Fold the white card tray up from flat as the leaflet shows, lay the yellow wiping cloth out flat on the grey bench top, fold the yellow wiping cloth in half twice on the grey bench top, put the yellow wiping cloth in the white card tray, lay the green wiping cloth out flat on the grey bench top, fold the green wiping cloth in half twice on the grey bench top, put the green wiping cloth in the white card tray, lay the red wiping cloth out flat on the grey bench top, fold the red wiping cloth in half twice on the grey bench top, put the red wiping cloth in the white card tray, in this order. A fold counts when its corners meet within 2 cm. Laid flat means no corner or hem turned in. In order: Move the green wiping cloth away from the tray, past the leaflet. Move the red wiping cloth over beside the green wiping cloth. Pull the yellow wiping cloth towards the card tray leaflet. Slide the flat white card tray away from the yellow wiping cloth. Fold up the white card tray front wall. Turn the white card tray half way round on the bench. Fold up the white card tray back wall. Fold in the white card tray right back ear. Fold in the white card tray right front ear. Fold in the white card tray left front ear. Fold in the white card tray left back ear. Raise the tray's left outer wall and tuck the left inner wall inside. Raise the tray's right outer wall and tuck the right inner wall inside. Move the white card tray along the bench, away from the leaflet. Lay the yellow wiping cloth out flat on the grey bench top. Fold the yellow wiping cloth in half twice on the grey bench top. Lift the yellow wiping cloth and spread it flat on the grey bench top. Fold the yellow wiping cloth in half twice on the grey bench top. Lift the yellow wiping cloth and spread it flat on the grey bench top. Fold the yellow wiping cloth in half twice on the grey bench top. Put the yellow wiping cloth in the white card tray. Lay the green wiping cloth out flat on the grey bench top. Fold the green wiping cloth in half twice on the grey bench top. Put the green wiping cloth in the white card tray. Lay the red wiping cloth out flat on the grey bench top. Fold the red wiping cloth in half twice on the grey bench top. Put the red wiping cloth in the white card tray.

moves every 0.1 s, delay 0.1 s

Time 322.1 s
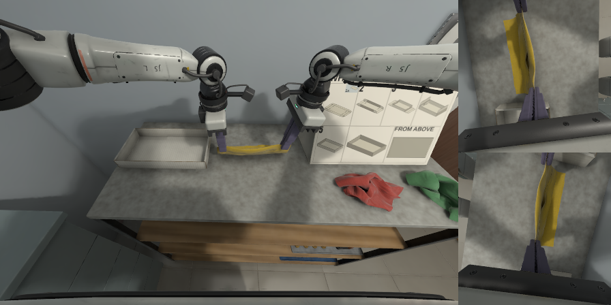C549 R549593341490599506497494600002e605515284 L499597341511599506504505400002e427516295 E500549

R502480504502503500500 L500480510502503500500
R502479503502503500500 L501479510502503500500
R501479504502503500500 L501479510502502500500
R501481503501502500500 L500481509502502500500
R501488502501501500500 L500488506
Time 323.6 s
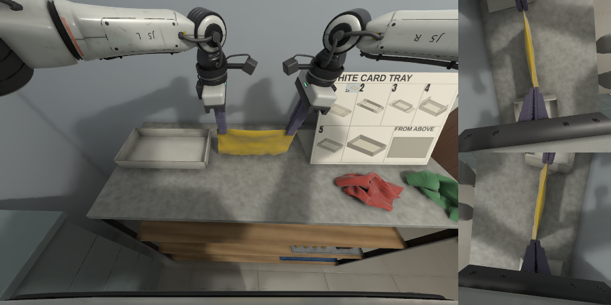C549 R550580343490599511503489599002e606510281 L500584347511599509498510400002e429511294 E500549

hold
hold
hold
hold
hold
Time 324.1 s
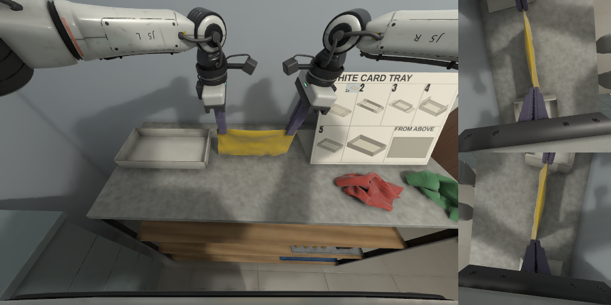C549 R550580343490599511503489599002e606510281 L500584347511599509498510400002e429511294 E500549

hold
hold
R499504495 L500504495
R499509490501500500500 L500508490501500500500
R500512488 L500511486
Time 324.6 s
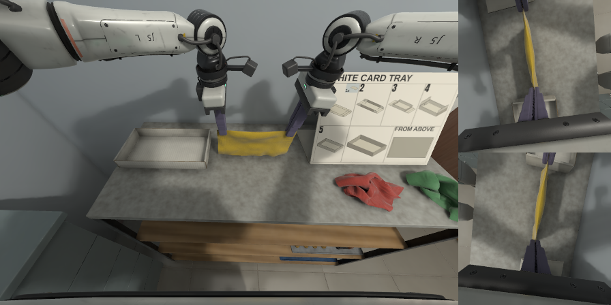C549 R550581341490599511503489599002e607510281 L500585345511599509498510400002e429511294 E500549

R500512487501500500500 L501512485501500500500
R500515484502500500500 L500516483502501500500
R500518482503500500500e511502490 L500518482503501500500
R500520480503500501500 L499519481503500500500e493499497
R500520480503500500500 L499520480502500500500
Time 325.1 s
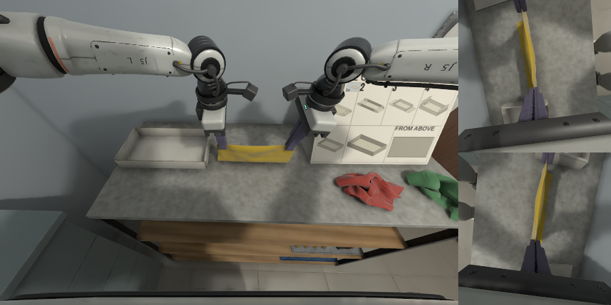C549 R550589333490598516503485599002e612511277 L500592336511598514497514401002e424511293 E500549

R500520480503500500500 L500520480502500500500
R499519480502500500500 L500519480503500500500
R499516481502500500500 L500516482
R499515483502500500500 L500514483502500500500
R499514484502500500500 L499514484502500500500
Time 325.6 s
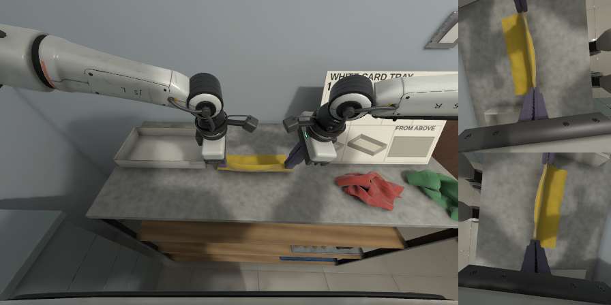C549 R549598323490597520503480598002e617514273 L500601327511598518497519402002e422511293 E500549

R499513484502500500500 L499513484502500500500
R500512484502500500500 L500512485502500500500
R500511486502500500500e504502496 L501512485502500500500
R500510487502500500500 L500511486502500500500
R500508488502500500500 L498509488502500500500
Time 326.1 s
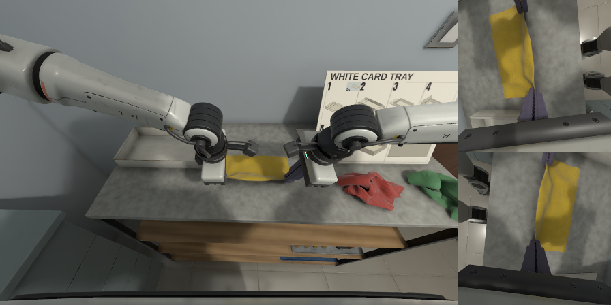C549 R549605314490596525503476597002e620516271 L500608318511597523498523403002e422511293 E500549

R500505493 L499504493
R500502498 L500501497
hold
hold
R500499499501500500520 L500500499501500500520
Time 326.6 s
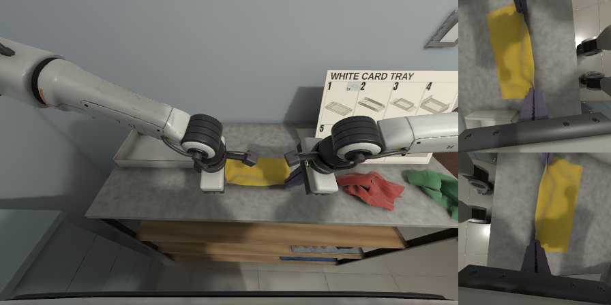C549 R549607311490596526503474597002e620517271 L499610315511596524498524403002e422512293 E500549

R501499498501500500540 L500500498501500500540
R501499497500500500540 L500500498500500500540
R500499498499500500540 L500499499500500500540
R500496499498500500540 L500496499498500500531
R500492499497500500525 L500491499496500500500e498494498
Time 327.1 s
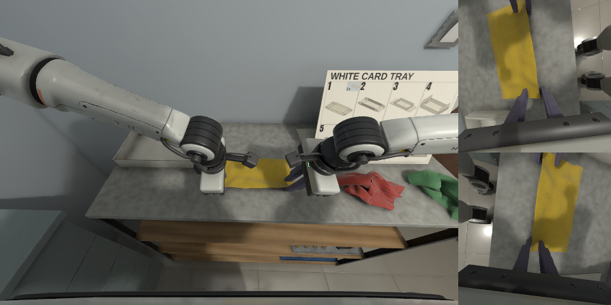C549 R549606310490596525503475597031e621517270 L499610314511596524498525403045e423512293 E500549

R500486500496500500500 L500485500495500500500
R500480501495500500500 L499479500495500500500
R500474501495500500500 L499475500496500500500
R500473501495500500500 L500473500496500500500
R500483501 L500482500
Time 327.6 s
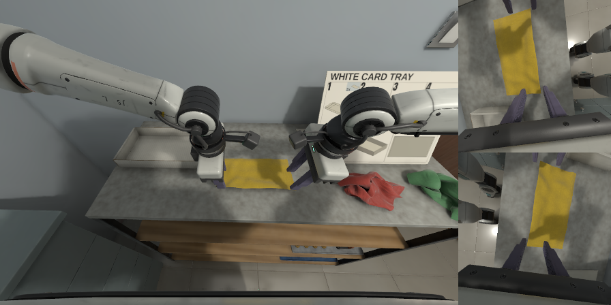C549 R549598310490598519503482598045e621513269 L499601314511598517498517402045e420508291 E500549

R500494500 L500494500
hold
hold
hold
hold
R499501502500506501500e499497501 L499499506499505500500
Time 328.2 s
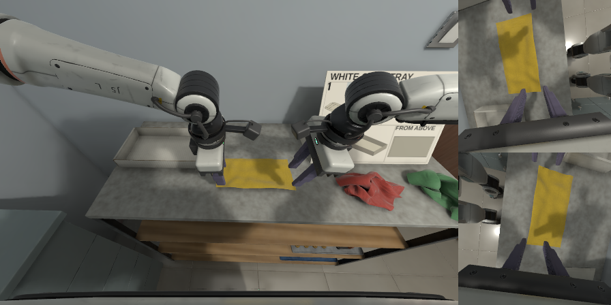C549 R549593311490598516503484599045e621512268 L499597314511598515498515401045e419507290 E500549

R498502503500512503500 L498498511498511501500
R498501504501514503500 L498499513498513501500
R498501504501513503500 L498499512498513501500
R497501504501513503500 L499498511498512501500
R497501504501514503500 L499499510499512501500
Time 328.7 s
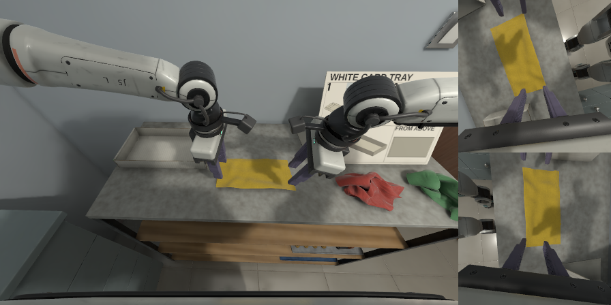C549 R549594312489598519524484596045e621512268 L499596319512599509478511403045e418510291 E500549

R497501503501514504500 L499499510499513501500
R496501503500513504503 L499499510498513501503
R496502503500513503500e497498502 L499499509498512501500
R496502502501513503500 L499499509499512501500e504503502
R495502501501514503500 L499499509499513501500
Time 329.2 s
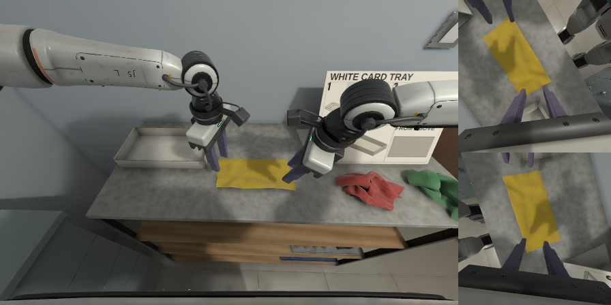C549 R547595314489597523549485586048e620512269 L499596323512599503456508411045e419513292 E500549

R495502501501514503500 L500500508498513501500
R495502502500513503500 L500501508498512501500
R495502502500513504500 L500500507499512501500
R495502501501513504500 L500499506499512501500
R495501501501513503500 L500500506498512501500
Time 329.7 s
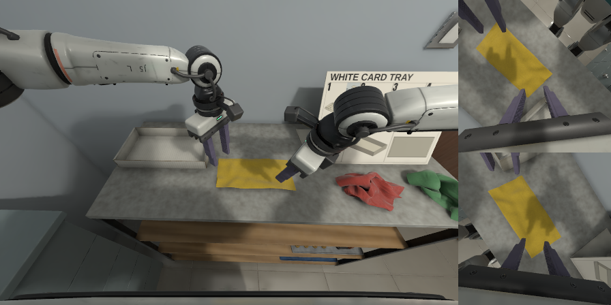C549 R545596314489596527570489570048e618512271 L499596326510599497435504424048e422515294 E500549

R494501501501514503500 L500500506498513501500
R493502501501514503503 L499500505498513501504
R493502500501513503500 L500500504499512501500
R494502500501513503500e494498505 L500500504499512501500
R494502501503511504500 L501500504499512500500
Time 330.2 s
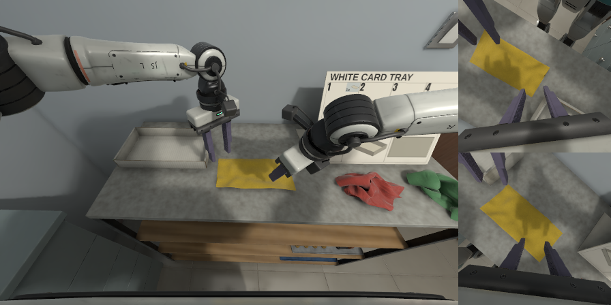C549 R541597314491595531586492550051e616512274 L499596328507599492419501441048e426518295 E500549

R493502502507510503500 L502500503499512500500
R492502501508509503500 L503501502499511500500
R491502500508509503500 L504501502499511500500
R489501499508509503500 L507502502499511499500
R488501498509509503500 L509502502499511499500e512501502
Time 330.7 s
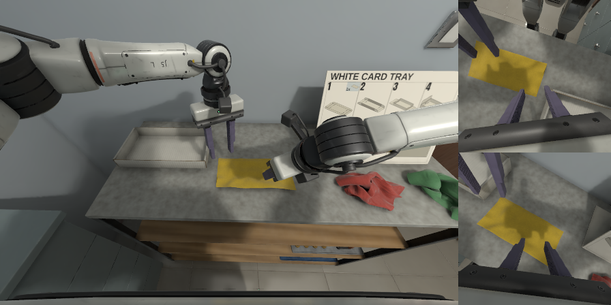C549 R537598314492589544594492532051e612512277 L500596328505599488408500460052e430520297 E500549

R488500499509509503500 L509503502499512500500
R488500498508510503500 L510503502499512500500
R488501498508510503500 L511504502499511499500
R489501498508509503500 L513503502499511499500
R489501498508509503500e474508517 L514504501499511500500
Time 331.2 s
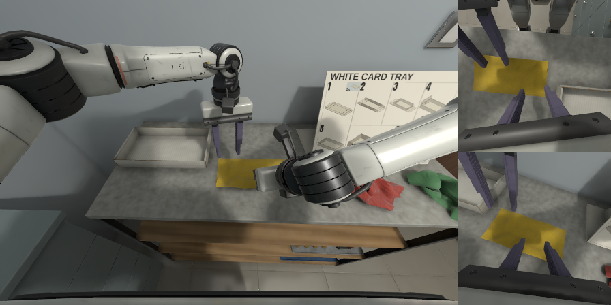C549 R530598312497581559599494513051e602516286 L505597329503599485402500481052e437522298 E500549

R491501498508509503500 L515505500499511500500
R492502500509509503500 L515505501499511499500
R493503501508509503500 L516506501499511499500
R494505501505506502500 L520510500499507500500
R494507500 L524513500500502500500
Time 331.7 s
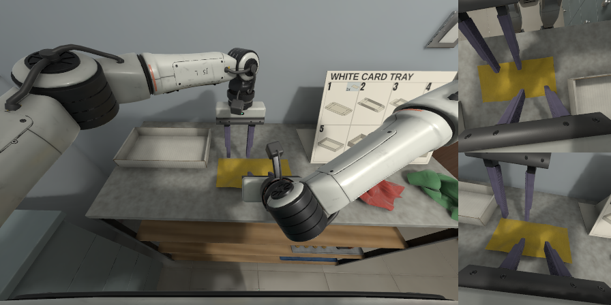C549 R526600312503571570600499496051e588522294 L514600328500598482400501502052e448525298 E500549

R495509500 L530516500
R496509500 L532517499
R498506500 L521512499
L507504500
L500500501
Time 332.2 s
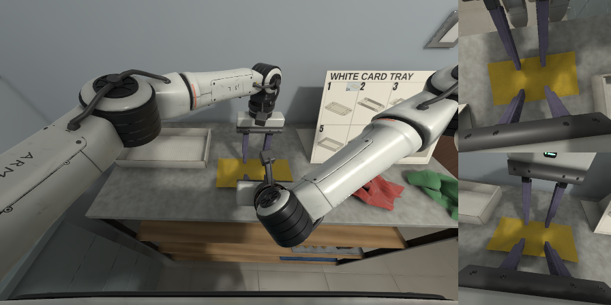C549 R523603312504571571600499496051e583526296 L526607328500598482400500502052e464532296 E500549

hold
hold
R500503500 L501504501
R500506500 L501507502
R500508500e496502501 L501509503
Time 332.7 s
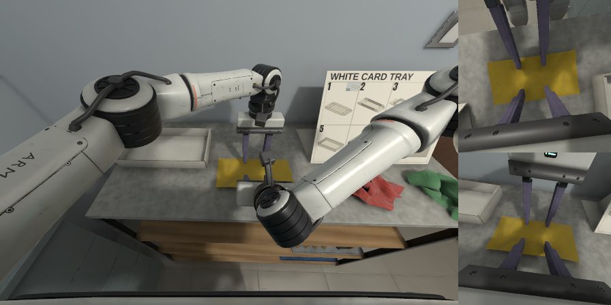C549 R523604312504571570600499496051e584527296 L527608328500598482400501502052e464532296 E500549

R500508501 L500509503
R500508501 L501509503
R501508500 L501509503
hold
L500503501
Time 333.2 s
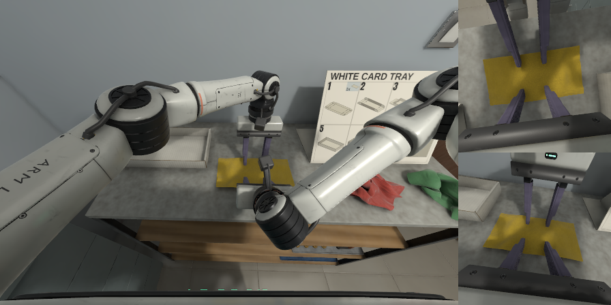C549 R523608312503570571600499496051e582529297 L527612330500598482400501502052e467535295 E500549

hold
hold
R500504500499500500490 L500503501500500500490
R500504500499500500490 L500503501500500500490
R501504500499500500490 L500503501500500500490
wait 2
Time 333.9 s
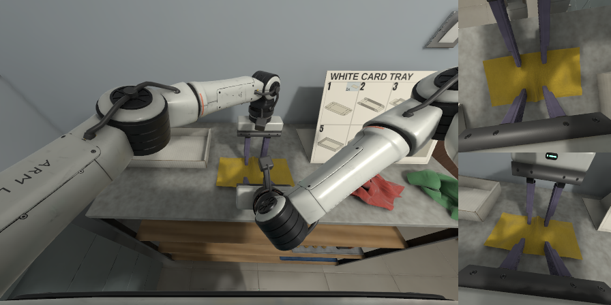C549 R524608312504570571600499496043e582529297 L527612330500598482400500502043e468535295 E500549

hold
R500503500498500500492 L500503501500500500491
hold
R500503499499500500500
hold
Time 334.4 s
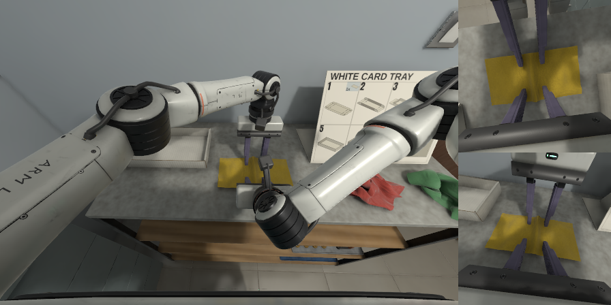C549 R524608312504571571600499496039e583529297 L527612330500598482400500502041e468535295 E500549

hold
hold
R501503500499500500491 L500503500500500500492
R501503499
hold
hold
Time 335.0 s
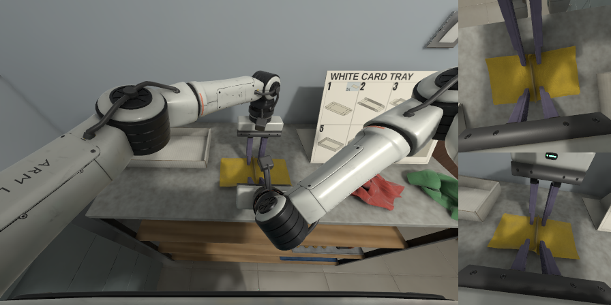C549 R524608312504570571600499496026e582529297 L527612330500598482400500502027e468535295 E500549

R500503499499499500492 L500502500500500500490
L500502500500500500490
R500503500
hold
L500502500499500500503
R501502500499500500492 L500502500499500500493
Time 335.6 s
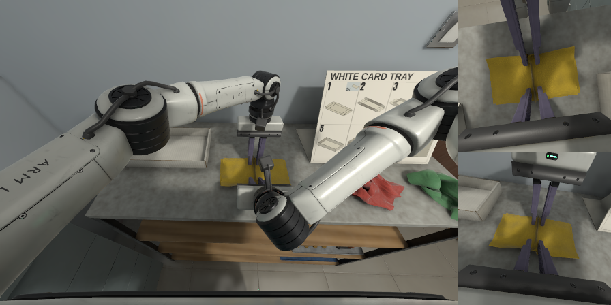C549 R523608312503570571600499496018e583529297 L527612330500598482400500502017e467535295 E500549

hold
R500502500499501500494 L499502500500500500490
R500502500499501500494
R501502500499500499503
hold
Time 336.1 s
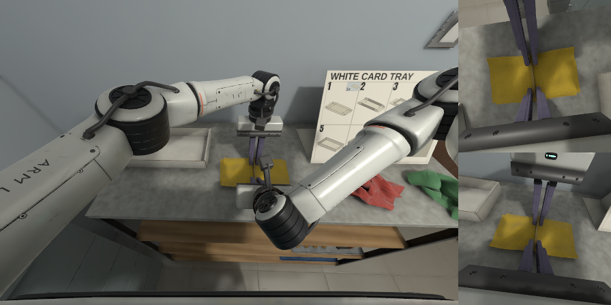C549 R524608312504571571600499496008e583529297 L527612330500598482400501502010e467535295 E500549

R500502499499500500497 L500502500500500500496
hold
hold
hold
hold
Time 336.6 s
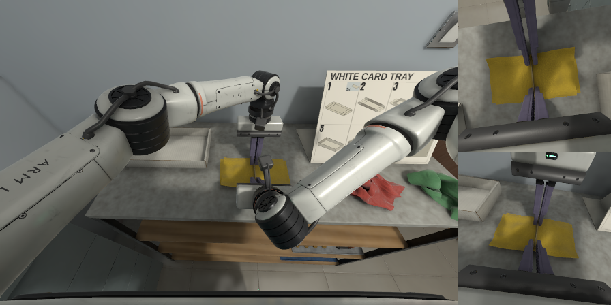C549 R523607312504571571600499496008e583529297 L527612330500598482400501502004e467535295 E500549

R501501500 L500501500
L500501500500500500495
R501500499 L500500500
R501499499 L500499501
R501497500 L499497500
R501495500 L500494500
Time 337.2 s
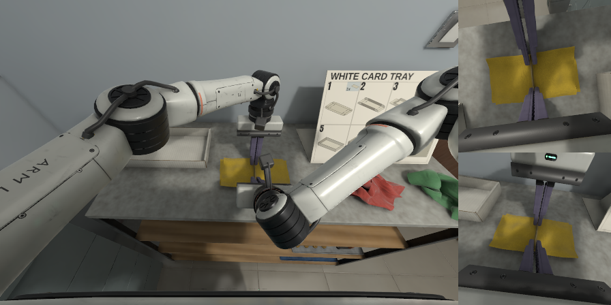C549 R524607312503571570600499496006e583528297 L527612330500598482400501502002e467535295 E500549

R501493499500500500490 L500492500
R501494499 L501493500
hold
L500499500
hold
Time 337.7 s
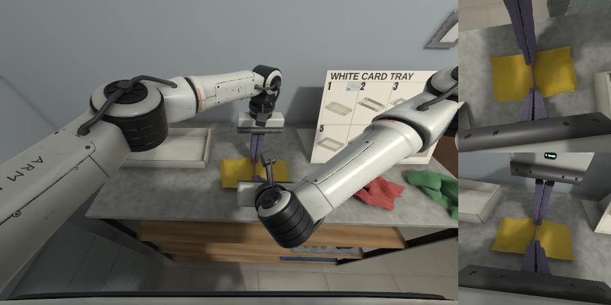C549 R524604312503571570600499496002e584526296 L527609330500598482400501502002e467533295 E500549

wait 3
R500504501 L499504499
R500509501 L499508498
R499509500 L499509498
R500508499500500499515 L499507499500501500515
R501507500500500499513 L499505500500501500513
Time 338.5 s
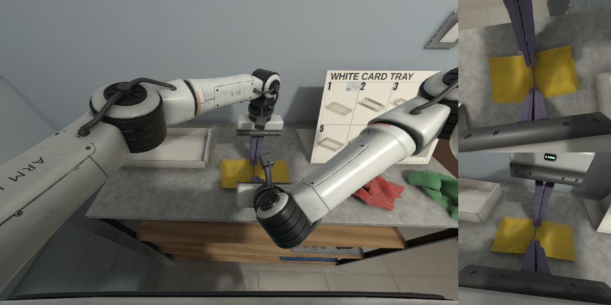C549 R523606312503571571600499496002e583528296 L527611329500598482400501502002e466534295 E500549

R501504500
R501502500499500500500e499497500
hold
hold
L500502500500500500497
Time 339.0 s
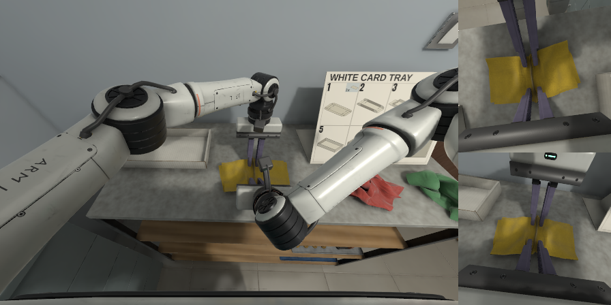C549 R524608312504571571600499496015e582529297 L526613329500598482400501503015e466535295 E500549

R501502500 L500502500500500500492
R501502500499500500515 L500502500500500500517
hold
R500502500
hold
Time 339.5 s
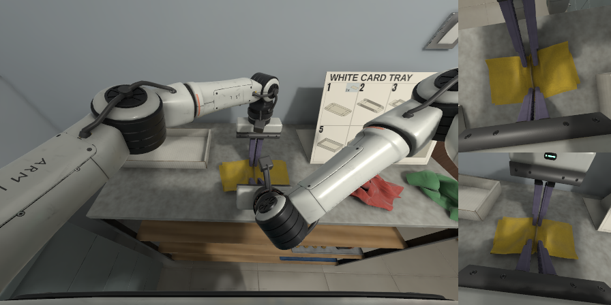C549 R524608312503571570600499496015e583529297 L526613329500598483400501503005e466535295 E500549

hold
hold
hold
hold
R500502500500500500515 L500502500499500500515
hold
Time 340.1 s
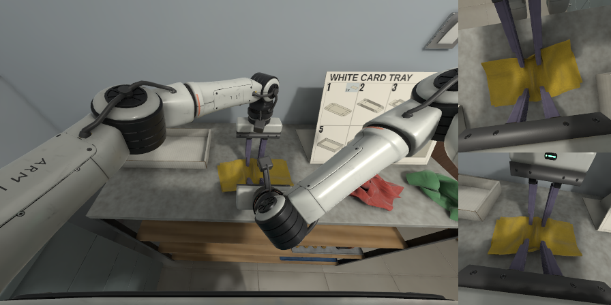C549 R523608312504571571600499496039e582529297 L526613329500598482400501503039e466535295 E500549

R500503500499500500515 L500503500500500501515
hold
R500503500499500500516 L499503500500499500516
hold
R500503499499500500515 L500503500499500500515
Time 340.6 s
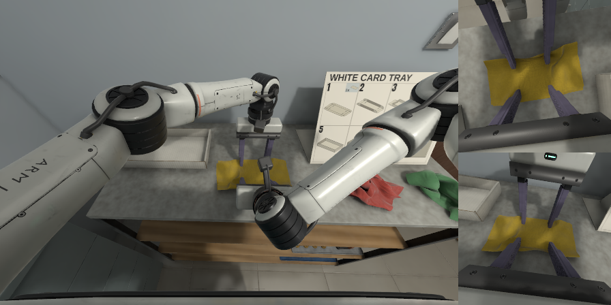C549 R524608312504571571600499496073e582529297 L526613329500598483400500502073e466535295 E500549

hold
hold
L499503500500500500500
hold
hold
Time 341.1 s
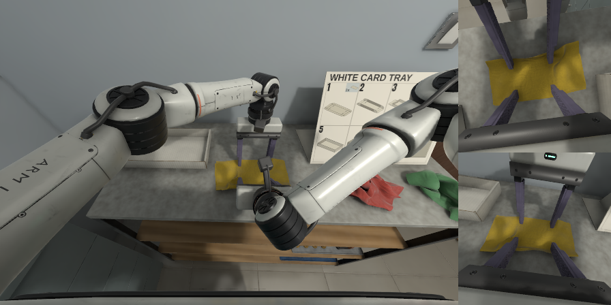C549 R524608312504570571600499496087e582529297 L526613329500598482400500502087e466535295 E500549

R500496500 L499496500
R500490499 L499490500
R498488500 L499488499
R497492499 L497492498
R493495498 L494495498
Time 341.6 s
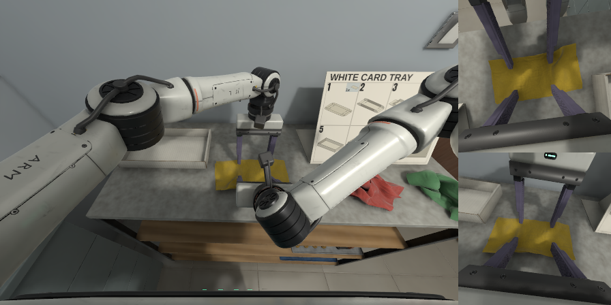C549 R523605312504571570600499496088e583527297 L526610329500598482400500502088e465533295 E500549

R492498497 L492497498
R494499498 L494499498
R498500500
hold
hold
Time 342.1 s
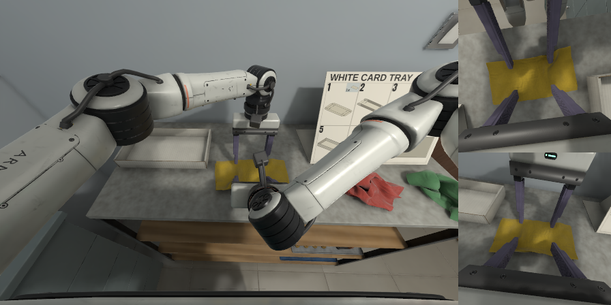C549 R521604311504571570600499496088e580527297 L523609328500598482400500502088e461532297 E500549

hold
hold
R500504501 L500504500
R501508502 L500509501
R501510502 L500511501
R501510501e497502501 L500509501
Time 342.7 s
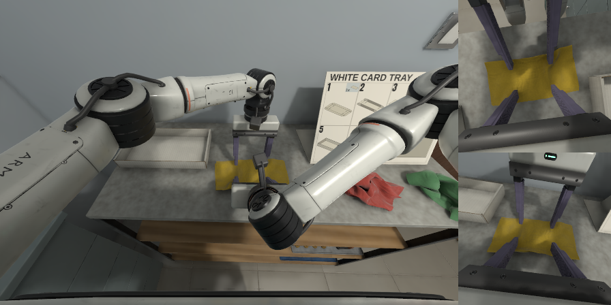C549 R521606311504571570600499496088e580528297 L523610328500598482400500502088e461533296 E500549

R500507501 L500507500
R500504501 L499505500
R500503500 L499503500
hold
R500503500500500500490 L499503500500500500490
